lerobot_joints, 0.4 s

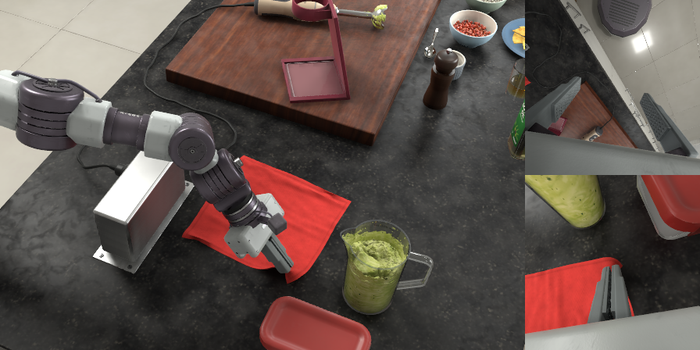R joints 97 52 -123 37 -45 -1 -48, 638 -715 17, 41 -47 -78, -75 -66 0, 2. L joints 159 -4 -134 87 -39 70 -173, 447 -14 317, 0 0 -100, 0 100 0, 104. Torso joints 689. Camera 325 -1323 1025, 26 62 -74, 93 -36 2
{"right_j1.pos": 97.1, "right_j2.pos": 52.1, "right_j3.pos": -122.9, "right_j4.pos": 37.3, "right_j5.pos": -45.5, "right_j6.pos": -0.7, "right_j7.pos": -47.9, "right_grip.pos": 2, "left_j1.pos": 158.7, "left_j2.pos": -4.3, "left_j3.pos": -133.7, "left_j4.pos": 87.5, "left_j5.pos": -39.5, "left_j6.pos": 70.2, "left_j7.pos": -172.7, "left_grip.pos": 100, "t1.pos": 689.2}

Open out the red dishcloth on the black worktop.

{"right_j1.pos": 96.0, "right_j2.pos": 51.5, "right_j3.pos": -122.7, "right_j4.pos": 36.6, "right_j5.pos": -43.1, "right_j6.pos": -0.4, "right_j7.pos": -48.6, "right_grip.pos": 27, "left_j1.pos": 158.8, "left_j2.pos": -4.2, "left_j3.pos": -133.7, "left_j4.pos": 87.5, "left_j5.pos": -39.5, "left_j6.pos": 70.2, "left_j7.pos": -172.7, "left_grip.pos": 100, "t1.pos": 689.3}
